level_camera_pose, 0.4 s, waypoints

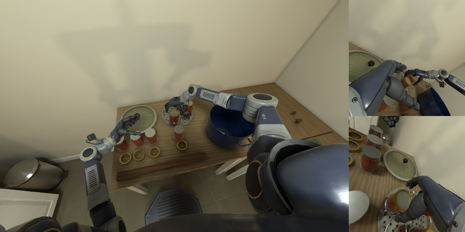R -2 618 514, -1 100 0, -95 -1 30, 87, tips 15 -4 124, 23 98 125, 6 98 125, -10 40 66, -21 39 59. L -190 508 338, 96 7 26, 26 0 -96, 96, tips 15 12 123, 21 -105 124, 4 -106 125, -13 -107 121, -28 -103 103. Base. Camera 743, 0 79 61, 100 0 0
R500655378499600500405499530087t500500500i500500500m500500500r500500500l500500500 L452627334596507526526500404096t500500500i500500500m500500500r500500500l500500500 B500500500

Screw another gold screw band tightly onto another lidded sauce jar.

R501650372499600500412499548087 L453627334m500500499l500498499
